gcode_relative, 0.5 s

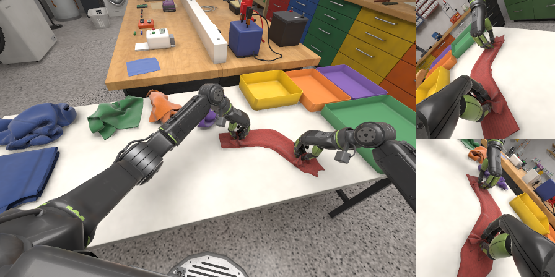R 528 -245 21, 0 0 -100, 62 78 0, 1, tips 15 41 123, 21 57 125, 4 57 125, -12 52 122, -28 54 109. L 579 -7 21, 0 0 -100, -28 96 0, 3, tips 16 -41 122, 20 -59 125, 4 -59 124, -12 -57 122, -27 -58 109. Base. Head 11 49. Camera 100 14 547, 64 13 -76, 20 -98 0

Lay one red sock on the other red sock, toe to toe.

T1 G91 G1 X-5.3 Y-6.6 Z3.6 A0.0 B0.0 C0.0 S27.2
T1 M100 (thumb) -1.4 -19.9 3.5
T1 M100 (index) 0.1 15.2 2.3
T1 M100 (middle) -0.2 11.5 1.4
T1 M100 (ring) 0.0 11.7 0.0
T1 M100 (little) -0.1 14.1 0.0
T2 G91 G1 X-1.9 Y7.5 Z3.7 A0.0 B0.0 C0.0 S30.4
T2 M100 (thumb) -0.9 21.0 4.4
T2 M100 (index) 0.1 -13.0 1.8
T2 M100 (middle) -0.1 -9.5 1.5
T2 M100 (ring) 0.0 -10.9 0.0
T2 M100 (little) 0.4 -11.0 0.8
